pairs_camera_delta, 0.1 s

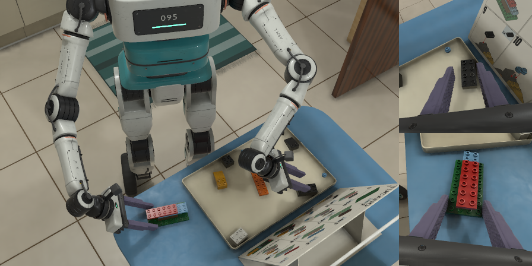R -152 261 1573, 69 25 68, 24 80 -55, 62. L 328 154 1597, 69 29 66, 19 81 -56, 41. Base. Camera 1462, 3 -57 -82

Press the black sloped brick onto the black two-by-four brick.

R: position x=+0 y=+1 z=+3 rotation rx=+0.0 ry=-0.1 rz=+0.1 grip=-10 | L: position x=+6 y=+3 z=+4 rotation rx=-0.3 ry=-1.9 rz=+1.9 | base forward=+0 left=+0 turn_left=+0.0
